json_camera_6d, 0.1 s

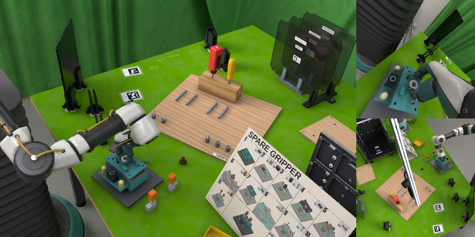R -179 134 1320, -3 75 66, -63 -52 57, 19, tips 15 29 124, 24 63 126, 7 62 125, -10 43 56, -22 42 51. Base. Camera 1088, 3 -75 -66
{"arm": {"position": [-0.179, 0.134, 1.320], "rotation": [-0.776, 0.397, -0.491, -0.630, -0.525, 0.572], "gripper": 0.019, "thumb": [0.015, 0.029, 0.124], "index": [0.024, 0.063, 0.126], "middle": [0.007, 0.062, 0.125], "ring": [-0.010, 0.043, 0.056], "little": [-0.022, 0.042, 0.051]}, "base": [0.000, 0.000, 0.000]}

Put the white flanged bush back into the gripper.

{"arm": {"position": [-0.179, 0.136, 1.322], "rotation": [-0.776, 0.398, -0.490, -0.630, -0.524, 0.573], "gripper": 0.004, "thumb": [0.016, 0.040, 0.121], "index": [0.022, 0.056, 0.124], "middle": [0.006, 0.058, 0.123], "ring": [-0.010, 0.044, 0.055], "little": [-0.022, 0.042, 0.051]}, "base": [0.000, 0.000, 0.000]}
